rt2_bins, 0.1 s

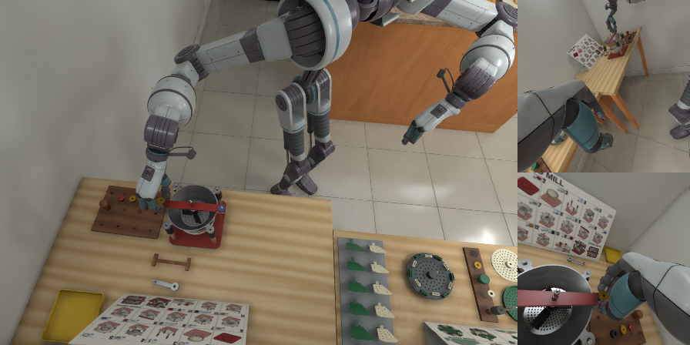R 41 -810 189, 1 1 -100, 33 -95 -1, 16, tips 20 40 152, 34 78 154, 9 76 153. L 414 24 226, -2 -2 -100, 2 100 -2, 23, tips 21 -28 153, 22 -88 154, 9 -54 93. Base. Camera 552 -855 1113, -36 34 -87, 64 77 3

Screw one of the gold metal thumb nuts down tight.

0 128 128 128 128 127 96 252 128 128 128 128 128 128 128 128 128 128 128 128 128 128 128 205 128 128 128 128 128 128 128 128 128 128 128 128
